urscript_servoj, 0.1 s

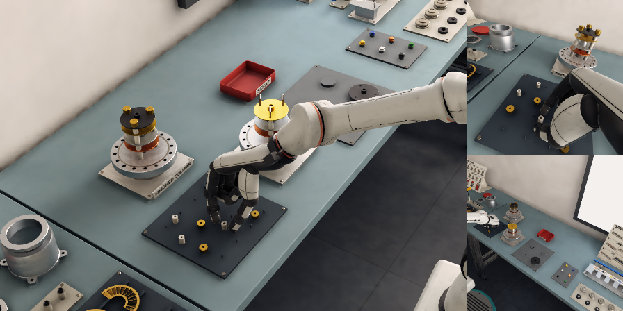R joints -2 -6 125 31 28 -21, 582 132 22, 4 42 -91, 100 -9 0, 9, tips 22 45 176, 22 88 178, 9 62 106, -14 57 94, -30 55 85. Torso joints 335. Base. Camera 3 968 1079, 41 -63 -66, -86 -51 -5
servoj([-0.0433, -0.1108, 2.1847, 0.5333, 0.4925, -0.3584])
rq_move(238)
set_thumb([0.022, 0.045, 0.176])
set_index([0.022, 0.088, 0.178])
set_middle([0.009, 0.062, 0.106])
set_ring([-0.014, 0.057, 0.094])
set_little([-0.030, 0.055, 0.085])
set_torso([0.335])
set_base([0.000, 0.000, 0.0000])

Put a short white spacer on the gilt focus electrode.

servoj([-0.0443, -0.1096, 2.1889, 0.5443, 0.4843, -0.3631])
rq_move(247)
set_thumb([0.021, 0.048, 0.176])
set_index([0.022, 0.086, 0.178])
set_base([0.000, 0.000, 0.0001])
